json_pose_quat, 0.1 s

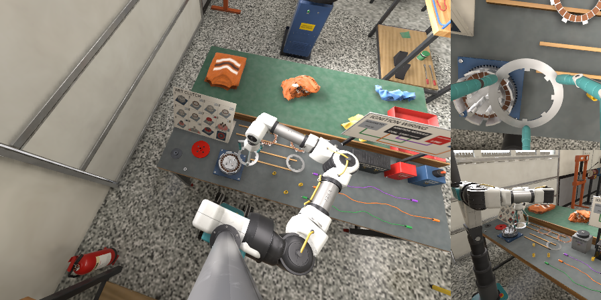R 417 41 139, 0 0 -100, -28 -96 0, 110, tips 0 -59 199, 52 32 199, -54 32 199. Base. Camera 31 17 1116, 34 16 -93, 41 -91 0
{"arm": {"position": [0.417, 0.041, 0.139], "rotation": [0.002, -0.990, 0.140, -0.002], "gripper": 0.110, "thumb": [0.000, -0.059, 0.199], "index": [0.052, 0.032, 0.199], "middle": [-0.054, 0.032, 0.199]}, "base": [0.000, 0.000, 0.000]}

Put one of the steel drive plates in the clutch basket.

{"arm": {"position": [0.376, 0.099, 0.149], "rotation": [0.002, -0.988, 0.152, -0.001], "gripper": 0.095, "thumb": [0.000, -0.036, 0.198], "index": [0.023, 0.014, 0.196], "middle": [-0.026, 0.015, 0.197]}}
